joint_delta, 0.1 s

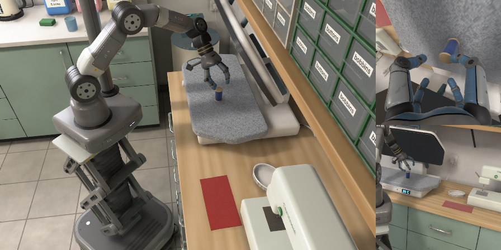R joints -66 39 79 -42 58 6, 336 399 176, 58 -8 -81, 14 99 0, 62, tips 0 -38 123, 38 0 123, 0 38 123, -37 0 123. Torso joints 300. Camera 898 -470 897, -48 56 -67, 78 62 -3

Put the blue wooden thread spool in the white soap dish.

R495514477503508497501t500500500i501500501m500501501r500500501
